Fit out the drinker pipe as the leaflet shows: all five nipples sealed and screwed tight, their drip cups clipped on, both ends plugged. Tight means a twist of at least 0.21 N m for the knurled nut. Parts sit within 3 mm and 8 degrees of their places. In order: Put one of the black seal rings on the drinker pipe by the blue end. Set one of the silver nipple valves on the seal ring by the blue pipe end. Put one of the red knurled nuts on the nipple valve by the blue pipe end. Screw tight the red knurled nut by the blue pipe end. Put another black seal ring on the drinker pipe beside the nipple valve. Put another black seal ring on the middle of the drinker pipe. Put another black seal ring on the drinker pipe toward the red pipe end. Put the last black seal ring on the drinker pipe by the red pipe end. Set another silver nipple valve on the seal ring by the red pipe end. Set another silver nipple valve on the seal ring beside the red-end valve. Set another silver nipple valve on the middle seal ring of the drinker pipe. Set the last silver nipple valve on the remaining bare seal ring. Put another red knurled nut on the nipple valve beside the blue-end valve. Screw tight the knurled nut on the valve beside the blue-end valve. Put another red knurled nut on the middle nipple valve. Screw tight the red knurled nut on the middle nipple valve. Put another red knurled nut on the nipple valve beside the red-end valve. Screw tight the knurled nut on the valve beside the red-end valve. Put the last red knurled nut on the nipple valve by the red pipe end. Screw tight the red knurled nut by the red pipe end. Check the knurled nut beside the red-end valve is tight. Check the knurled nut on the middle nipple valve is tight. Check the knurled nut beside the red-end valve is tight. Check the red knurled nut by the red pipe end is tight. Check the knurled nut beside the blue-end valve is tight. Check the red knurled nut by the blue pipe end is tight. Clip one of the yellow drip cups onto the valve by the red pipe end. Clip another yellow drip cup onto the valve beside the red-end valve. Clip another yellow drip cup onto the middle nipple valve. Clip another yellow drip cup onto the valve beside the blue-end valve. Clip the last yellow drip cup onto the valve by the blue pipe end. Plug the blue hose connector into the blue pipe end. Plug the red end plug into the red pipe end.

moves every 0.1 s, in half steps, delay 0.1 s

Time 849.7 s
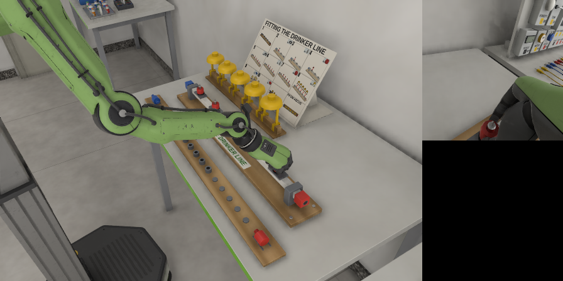C539 R543672425518592534588500452012t515528624i515565625m507545562r490543555e449600395

hold
R503498501500500500500
hold
Rt502508498i501494498
Rt500501500i500501500
Rt500499500i500502500
Rt500498500i500503500
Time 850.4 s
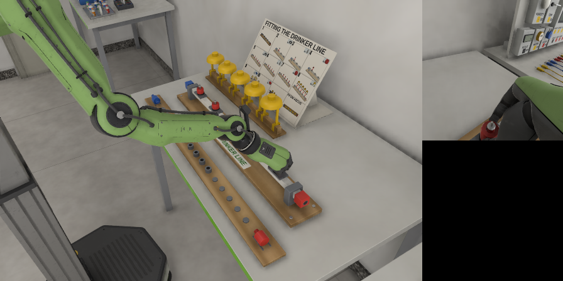C539 R543672426521590538588500452014t514527624i515565625m507545562r490543555e448600394

Rt501497500i500504500
hold
hold
Ri500501500m500499505r500498504
R498500501495498504500m500498507r500497506
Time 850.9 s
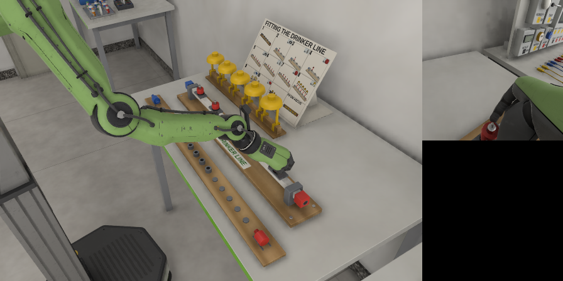C539 R543672426521590538588500452019t515524624i515570625m507545562r490543555e448600394

R501500502484494509500m500499508r500498507
R502498506476488511500m499500506r500499506
R504498507473484513500m499500505r500500504
R504500505473480513500m500500502
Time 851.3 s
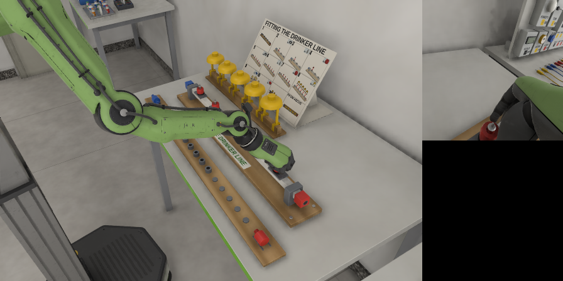C539 R543672426515594530589500455019t515523624i515570625m507544571r490540563e450599396

R504498505473478513500m500500502r500500501
R501498504474476510500
R501498504475474508500
R501500504478472505500
